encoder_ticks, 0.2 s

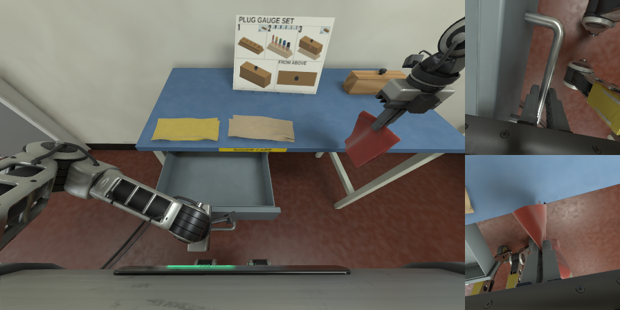R joints 99 73 -98 95 -87 90 24, 430 -410 1017, 0 0 -100, -4 -100 0, 4. L joints 58 29 -117 127 33 -80 22, 211 83 776, 13 -1 -99, -99 1 -13, 12. Torso joints 457. Base. Head 0 54. Camera 113 -1 1320, 58 0 -81, 0 -100 0
3170,2877,935,3133,1054,3074,2327,4,2705,2375,712,3492,2426,1141,2300,12,457,0,0,2048,2047,2667

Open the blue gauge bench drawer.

3171,2877,935,3134,1054,3074,2327,5,2699,2373,710,3495,2432,1135,2303,0,457,0,0,2048,2045,2666
